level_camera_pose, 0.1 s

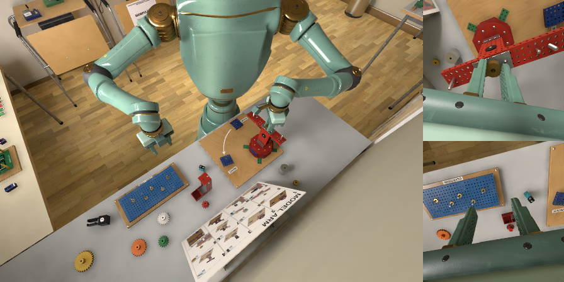R -198 681 362, 0 100 0, 80 0 60, 53. L 226 697 464, 0 100 0, -6 0 100, 22. Base. Camera 913, -1 87 49, 100 1 0
R451670340500600500580500560053 L557674366500600500494500600022 B500500500

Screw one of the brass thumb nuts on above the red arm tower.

L557674366500600500494500600037
